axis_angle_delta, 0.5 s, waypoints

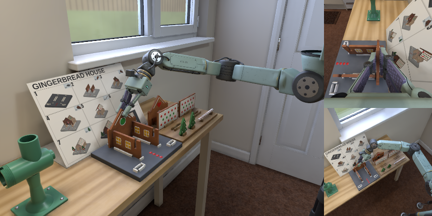R 757 397 137, -6 73 -68, 100 8 0, 8. Base. Camera 154 910 475, 59 -72 -38, -77 -63 0

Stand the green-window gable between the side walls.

position: 0.0 0.0 -0.8; gripper: 2.6
